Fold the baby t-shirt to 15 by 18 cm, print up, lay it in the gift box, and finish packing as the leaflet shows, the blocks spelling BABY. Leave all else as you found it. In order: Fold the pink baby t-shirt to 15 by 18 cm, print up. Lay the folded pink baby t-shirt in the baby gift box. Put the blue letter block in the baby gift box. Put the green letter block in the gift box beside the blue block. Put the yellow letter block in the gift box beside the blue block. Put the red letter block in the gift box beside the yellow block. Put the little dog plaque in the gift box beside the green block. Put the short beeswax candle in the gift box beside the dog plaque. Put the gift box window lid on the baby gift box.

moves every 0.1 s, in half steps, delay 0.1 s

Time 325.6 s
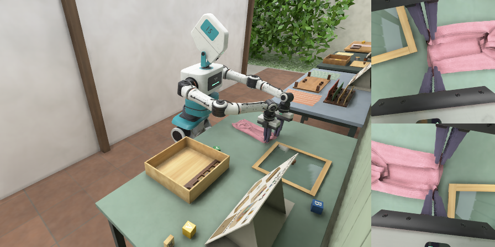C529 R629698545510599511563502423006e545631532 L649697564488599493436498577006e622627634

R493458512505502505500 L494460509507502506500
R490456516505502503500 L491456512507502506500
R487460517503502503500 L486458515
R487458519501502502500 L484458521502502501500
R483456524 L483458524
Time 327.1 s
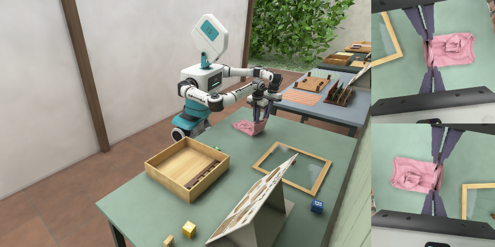C529 R613673566513599508559498420005e538620526 L633672585490599490440502580006e640617664

R474496534495500497500 L472494534497502497500
R475500533495500497500 L472500536497502497500
R475506533495500497500 L474506536495500497500e510498546
R474510534495500497500 L476512537495500497500e509504544
R474514536495500497500 L476516535495500497500e508512541
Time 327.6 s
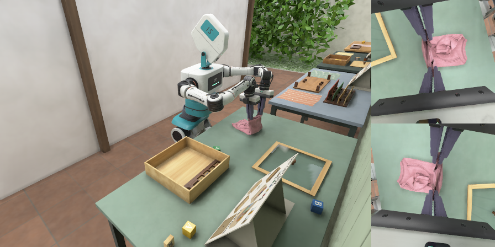C529 R606673576518598502559491420005e538619526 L625672595494599485440509580006e643618676

R474516536495500497500 L476518535495500497500e506512541
R474516536493500496500 L476516535493502496500e504508540
R474516536493500496500 L474516534495502497500
R476518537495500497500 L475518533495500497500
R477524533497500497500 L475524531497500497500
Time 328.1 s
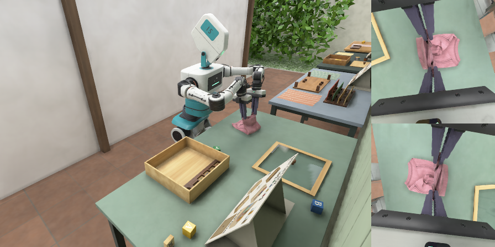C529 R599678586522597496558483420005e541620528 L618677604498598479441516579006e644621687

R480528530 L478526529
R480532530 L480530528500500500500
R478536529 L480538528
R478542529 L478542527
R482540522505500503500 L484540523505500503500
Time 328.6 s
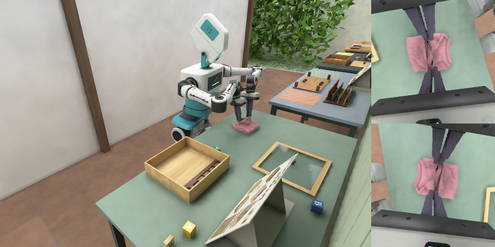C529 R593687594523597495558482421005e544625531 L612687612499598478441517579006e644626693

R485532517509500506500 L488536515510500509500
R492528508510500509500 L491530510512500509500
R497524505510500509500 L494526509511500507500
R498512501507500504500 L497514505
hold
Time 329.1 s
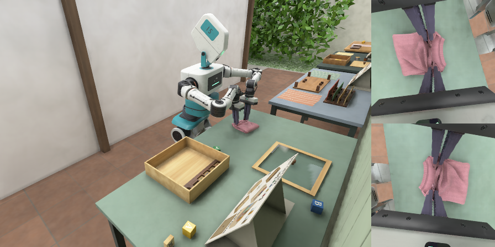C529 R590694597516599503559492419006e542631530 L610694615493599486440507580007e644629692

L500500500
R502500501
L501500498
R503496497 L503494495
R505488491 L505486491
R508482486 L506478485
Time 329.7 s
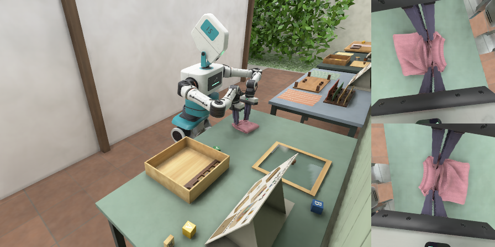C529 R591693596517599503559492420005e542630529 L611693614493599486440507580006e644628691

R509478482500498500500 L509472482499500502500
R509476482499498502495 L512472478e501480482
R511474482 L514472477
R512474480 L516474477
R512474480 L518476480
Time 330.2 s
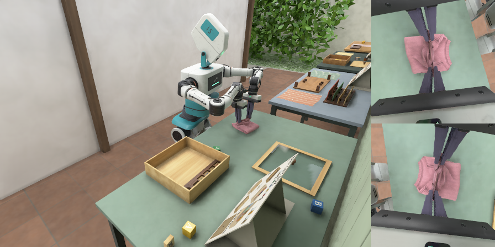C529 R594686591516599503560493420004e540626528 L614685608492599486440507580006e644624686

R515476481499502498500 L518476478499500498500
R516478479497502497500 L517476476497502497500
R514478479496502499500 L519476476
R516480479498502499500 L518478478498502499500
R515484483499502498500e497484497 L515484481499502498500
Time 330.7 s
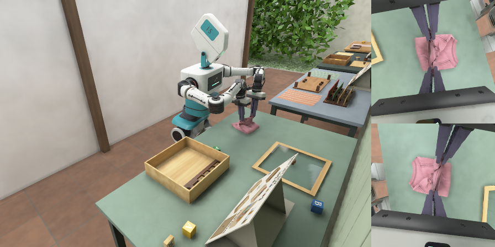C529 R598680585517599501558491419004e539623527 L619679602493599484442509581006e644621682

R509490488497502497500 L512492485497502497500
R501502496493502496500 L503502495493502496500
R496512507491504494500 L497512503491502494500
R492520514491504494500 L491520512489502493500
R488524515491502494500 L485526517489504493500
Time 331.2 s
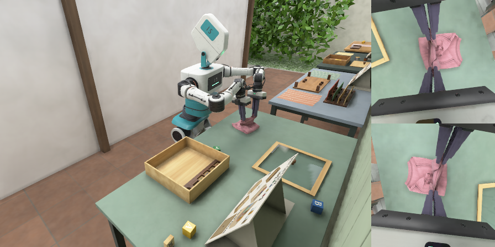C529 R598681585522598494556483419004e541621528 L620680601498598478444517581006e644623685

R487526517489502493500 L487528519491504494500
R487526517489504493500 L487526517491502494500
R488526515491502494500 L490528516491502495500
R488528515491502494500 L490530516491502495500
R488528515491502494500 L488530515491502494500
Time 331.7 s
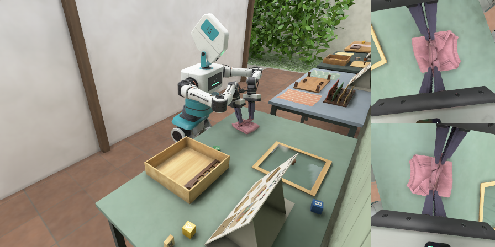C529 R595688589528595485552472419004e545624531 L616688606503595470447527580006e644627694

R490526516491502495500 L486530513491502494500
R491520512493502496500 L491524512493502496500
R494514509495500497500 L494516509495502497500
R497508505 L497508503
hold
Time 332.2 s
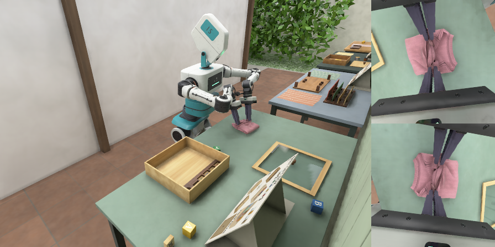C529 R593693592531593479550465421004e550626535 L614694608506593464450534579006e643631699

hold
hold
R500498500503502503514 L498500499503500503512
R502498501507502504522 L496498501509498506520e503488482
R499498502512498507500 L496498501512498507500
R497498505516496510518 L495500505516496510522
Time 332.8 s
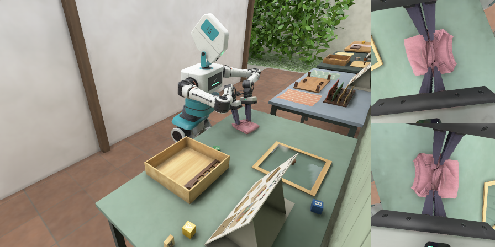C529 R593693593529594483551470419021e547627533 L613693609503595468448529580010e643629696

R495500509518496511500 L494502509518494511500
R493502512518494511500 L491504512518494511500
R488500515518494511500 L487504519516494510500
R485496519515494512500 L485500525516494510500
R488488515512496509500 L487488519512496509500
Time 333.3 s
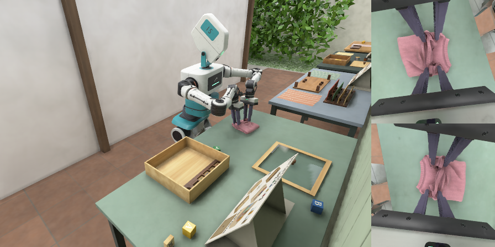C529 R590693597517599502558491419028e543629530 L610694613494599485441508580028e644629691

R493478511509498506505 L491476512509498506505
R497468505507498504500 L494466507507498506500
R500466500505498503512 L498462501507498506512
R507472489505500505500 L503470495507500504500
R513480483507500506500 L509478484507500504500
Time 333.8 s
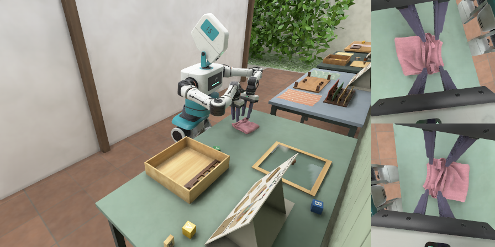C529 R589686598513599508559499420040e541627529 L609686615489599491439500580040e644625688

R517488476509498506500 L515486475507498506500
R522492471509498506500 L518492472507498506500
R523494469507498506500 L518494472507498506500
R523492467507498504500 L518492472509498506500
R523492467507498504500 L520490472509498506500
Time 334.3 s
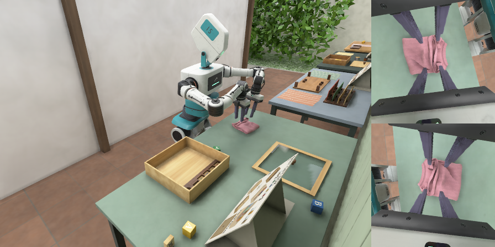C529 R594683591507599516560509421040e538627526 L613682608483599498439491578040e643624678

R523494467507500506504 L520490472507500504504
R523496469507500506500e497494497 L520494472507500504500
R522496471507498506500 L520498470507498506500e493490465
R525502469509498506500 L520502470507496506500
R524512471509498506500 L520506472509496506500
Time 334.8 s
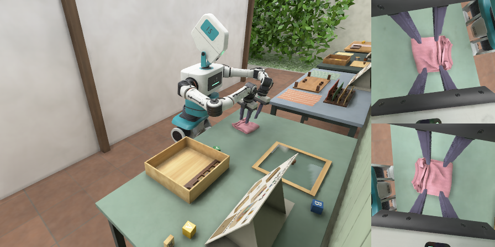C529 R601682582501597523561518423044e538627526 L618680600477597506438481576044e641622667

R522514471509498506500 L518512472509498506500
R523512469509498506500 L518514470509498506500
R520510470508498508500 L520512472509498506500
R520508472508498508500 L519510474509498506500
R516506477507498506500 L516508479507498506500
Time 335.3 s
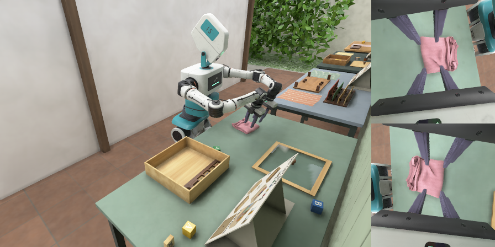C529 R607685573492594532560530426044e541629529 L624683592469594514439469573044e636624654

R512506485505498503500 L510506484505498503500
R506504491
hold
L502500501
hold
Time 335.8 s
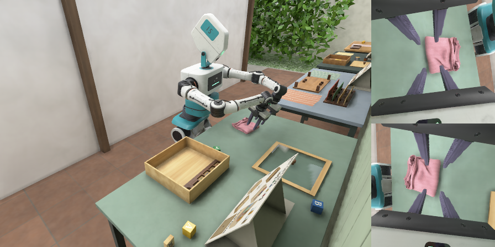C529 R609686571490593535560534428044e543630530 L625684589467593517439465571044e634624650

hold
hold
R499504502499500498496 L498504501498500499496
R499508504497502497500 L498510501497500497500
R497516505495502497500 L495516503495500495500
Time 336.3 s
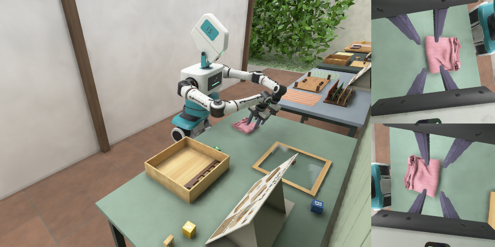C529 R609687571492594533560531427044e542630529 L625686590469594515438468572044e635624651

R496520507493502494506 L493520504493498494506
R496522507493502494500 L492522506493498494500
R495522509493500494500 L495522505493498494500
R495522509495500495500 L495524505495500497500
R496520507 L495524505496500499500
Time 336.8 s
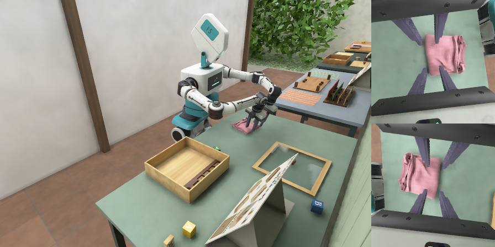C529 R608693573497596528561524425040e539633528 L624692591473596509436475573040e638627658

R497522505 L497522505
R497522505500500500500 L497520503
R497518503 L497516503
R499512502 L499512502
hold
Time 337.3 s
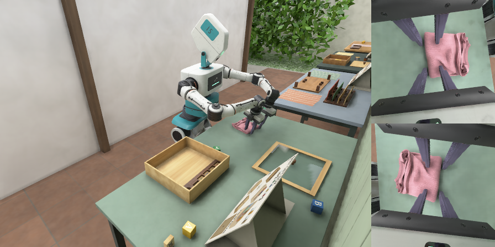C529 R607698574497596528561524425040e539635528 L623697592473596509436475573040e638630659

R500502500
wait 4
R499502502 L500502500
R499504502500500500492 L498506499500500500492
hold
R500502500
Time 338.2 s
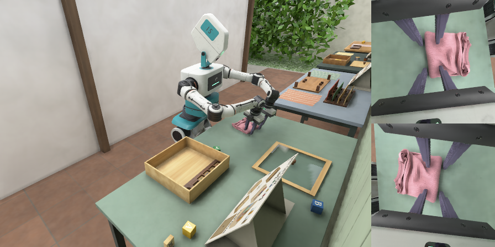C529 R607699575497596528561524425040e539636528 L623697592473596509436475573040e638631659

hold
R500502500
R500504500 L499502502
R499506502 L499506502
R499506502 L500508500
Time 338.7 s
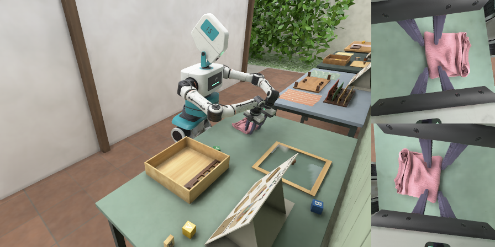C529 R607699575497596528561524425032e539636528 L623698592473596509436475573032e638631659

R501508502 L498508499
hold
hold
hold
R499506502500500500490 L498508499500500500490
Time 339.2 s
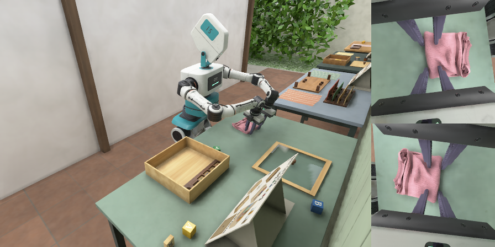C529 R607699575497596527561523424032e539636528 L623698592474596509436476573032e638631659

R499506502500500500490 L498508499500500500490
R499506502502500501490 L498506499501500502490
hold
R502506501500500500490
L500506500
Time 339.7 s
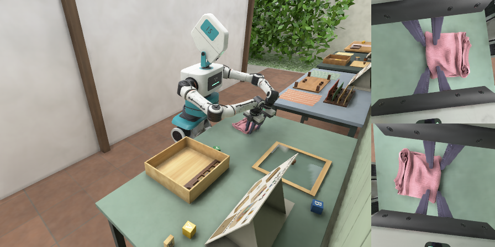C529 R607699575497596528561524424023e539636528 L622698592473596509436475572023e638631659

R502506501500500500490 L500506500500500500490
R500506500500500500490 L499506502500500500490
hold
L500508500
R501508498500500500493 L500508500500500500493
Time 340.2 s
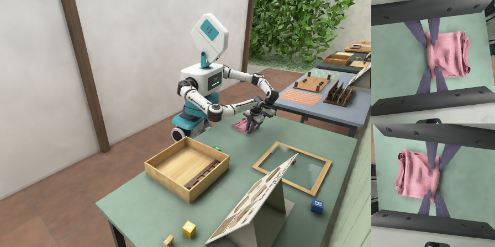C529 R607699575497596528561524424015e539636528 L622698592473596509436475572015e638631659

L500508500500500500493
L502508501
R500506500
R500508500500500500495 L502508501500500500495
R500508500500500500495
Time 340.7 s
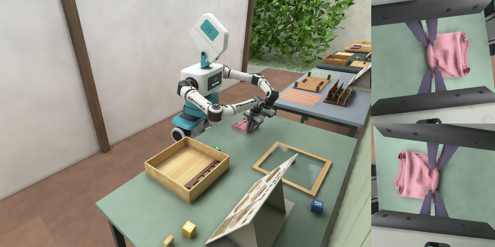C529 R607699575497596528561524425008e539636528 L622698592473596509436475573010e638631659

L502508501
R499508498
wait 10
L502508501
hold
hold
R498498501 L501498502
R497486503 L499488504
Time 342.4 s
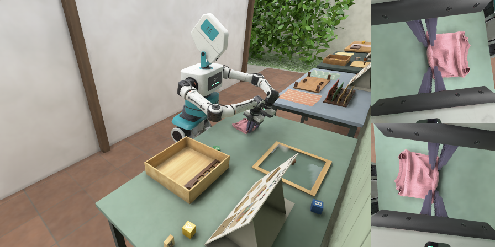C529 R607699575497596528561524424008e539636528 L622697592473596509436475573008e638631659

R497474503 L497476505499500498500
R494462507499498502500 L494464507
R491456510498498499500 L494458509
R491456512 L493460511499500498500
R489456511496500499500 L490458514497500497500
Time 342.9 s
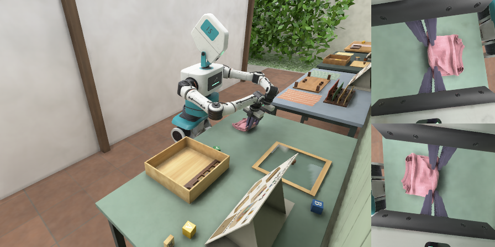C529 R605689577497596527562523425007e539632527 L621689594474596508435477573008e639627662

R488456515495500497500 L487454517497500497500
R487458517495500497500 L487454519497500497500
R489458518497500497500 L487456517497500497500
R489460518497498497500 L488460515497500497500e507476519
R488460515497498497500e504488501 L488460515497500497500e506474518
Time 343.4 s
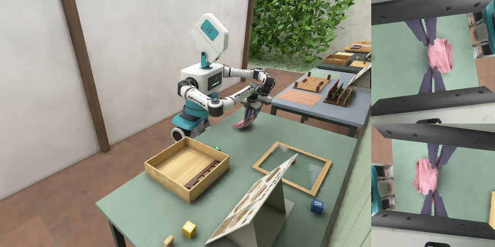C529 R602676582501597522563517424007e539626527 L617675599479598503434483573008e642621668

R488458515497500497500e504470501 L487460517497500497500
R488458515494500498500 L487458517497500497500
R488458515495500497500 L488456515495500497500
R488458513495500495500 L490458514495502497500
R489456511495500497500 L491458512495502495500
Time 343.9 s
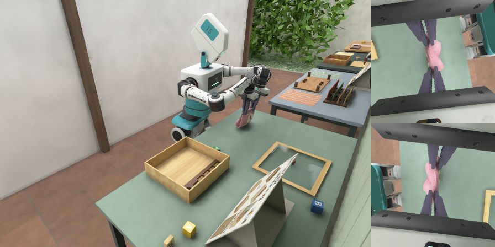C529 R599665586504598518563511423007e540618527 L614665603482598499434489574008e643615673

R490456514495500497500 L493458512495500495500
R491458512495500497500 L493458512495500497500
R494458507493498494500 L494458509495500497500
R498460499495496497500 L495460503495498495500
R502460492497494497500e493462502 L497460497497494497500
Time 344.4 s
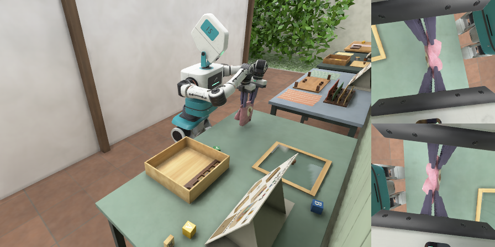C529 R597653588509599512564504423007e542610529 L612653606487599494433496574008e642609676

R506460485499492498500e487454501 L499460489499492498500
R505460481498490499500e486464498 L500460485501490498500
R508462477498488499500e487466501 L501462482500488500500e490460491
R511464474499488498500e485464502 L503464480498488499500e488454497
R509462473499490498500e487470503 L503464480499490498500e488462493
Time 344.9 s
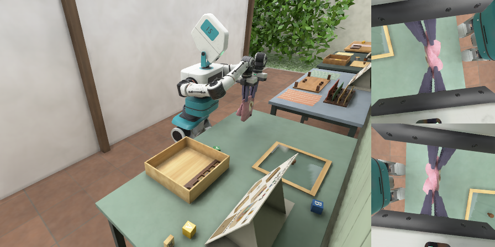C529 R599642583509599511571502429007e538599530 L612642602489599491427498568008e640600673

R509460473498490499500e489472503 L503464480499490498500
R509462473498490499500e488466505 L506462479498488499500
R511464476499490498500e490472506 L505464481498490499500
R510472480499490498500e493482504 L504472486499492498500
R506482485e497484505 L503480490499494498500e490478497
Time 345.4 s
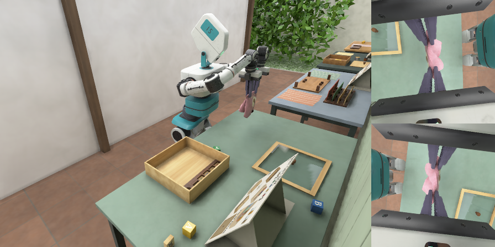C529 R601631576509599512578500437007e536592531 L613631596492599489420500560008e637593669

R504490493498498499500e497490503 L502488494
Re498496501
hold
R501502498500498500500
hold
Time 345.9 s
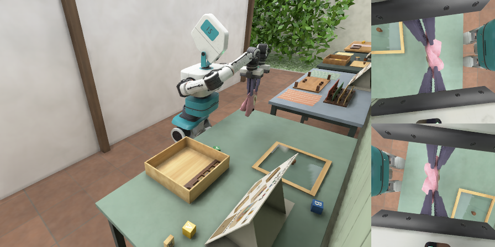C529 R602630575509599511579499438007e535590531 L613630596492599489419500559008e636591669

R500500500 L502500501500498500500
hold
hold
hold
hold
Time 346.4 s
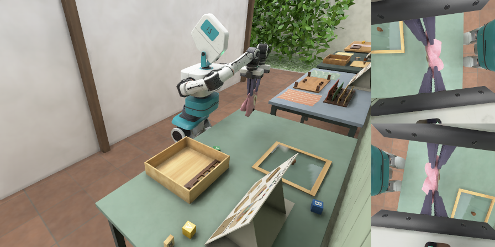C529 R602630575509599511579499439007e535591531 L613630596492599488419500558008e636591669

hold
hold
hold
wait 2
B496500493
B489500479
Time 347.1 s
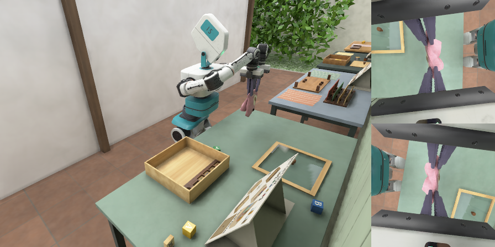C529 R601630575509599511578500438007e534590532 L612630595492599488419500559008e635591669

R496498499 L496498499 B481501462
R494498498 L494498498 B474501449
B470501440
B468502436
R498500499500502500500 B469502438
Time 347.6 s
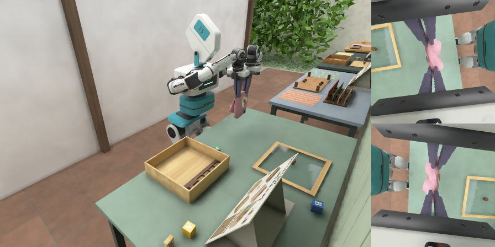C529 R571630569512599509563500422007e500591541 L586630587490599491434500575008e627591655

B472502445
B478501456
B485501470
R504500499 B494500487
L504502501 B500500495
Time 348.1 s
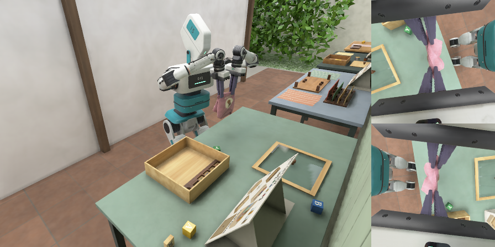C529 R554630570513599507552499415007e476591552 L571630585489599492444501583008e618591646

B501500492
B500500484
B500500475
L498498499500502500500 B500500468
B500500461
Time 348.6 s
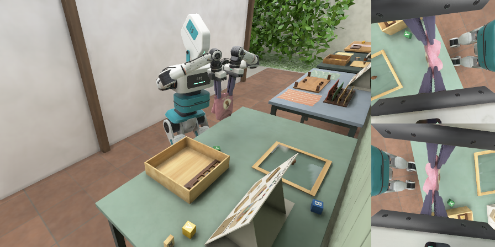C529 R547630566513599506546500411007e469591554 L566630580488599493450500587008e617591638

B500500455
L498500499 B500500449
R498500499 B500500444
B500500439
B500500434
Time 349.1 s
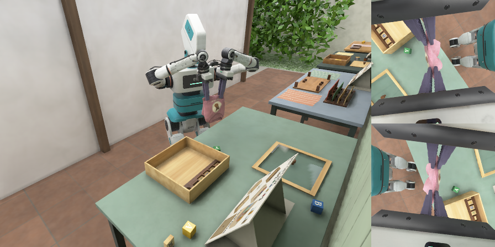C529 R526630559514599503527500404007e447591563 L547630569487599495469500595008e609591615

B500500430
B500500426
B500500423
B500500421
B500500420
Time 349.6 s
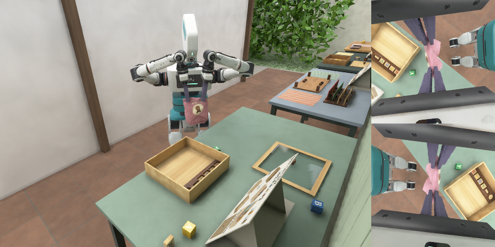C529 R495630557515599499498500400007e420591584 L518630561486599500498500600007e590591586

B500500420
B500500419
B500500419
B500500421
B500500423
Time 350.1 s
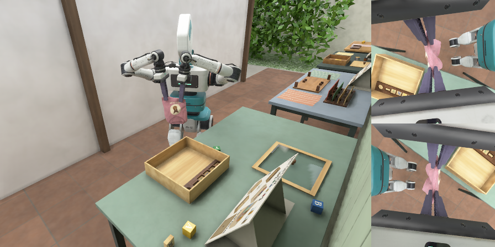C529 R462630565514599495467500406007e399591614 L485630561487599504529500596007e561591564

L500500500 B500500425
B500500428
B500500432
B500500437
B500500442
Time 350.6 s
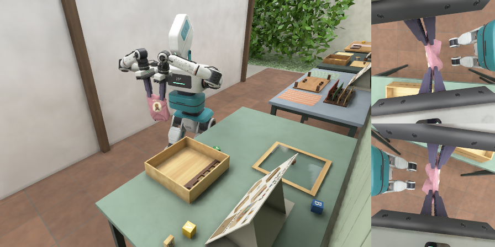C529 R436630580512599491442500418007e389591645 L457630570488599507554500584007e532591552

B500500447
B500500452
B500500459
L502500499 B500500466
B500500473
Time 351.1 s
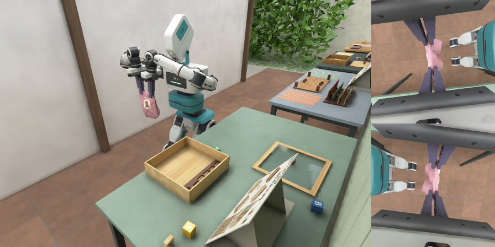C529 R422630594510599489429500430007e387591665 L441630580490599509568500573007e511591548

B500500479
R501500498 B500500486
hold
L502500499 B503500499
B511500500
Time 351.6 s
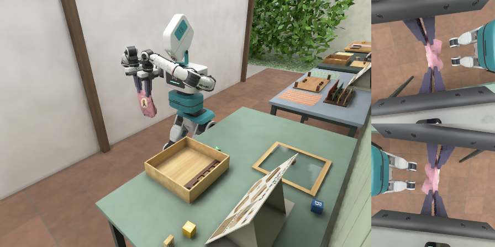C529 R419630597509599489426499433007e387591670 L438630583490599510571501570007e506591548

B520500500
B528500500
B535500500
B543500500
B549500500
